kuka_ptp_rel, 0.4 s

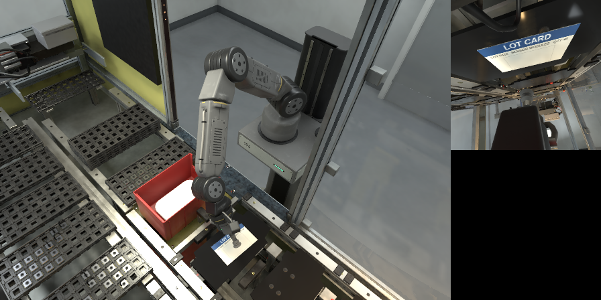R joints 20 47 43 99 14 35 92, 545 232 58, 0 63 -78, -100 3 2, 40. Torso joints 590. Base. Camera 887 472 922, -50 -45 -74, -70 71 4

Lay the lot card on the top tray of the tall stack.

PTP_REL {A1 -10.30, A2 -5.53, A3 -9.81, A4 0.03, A5 -8.20, A6 2.13, A7 11.88}
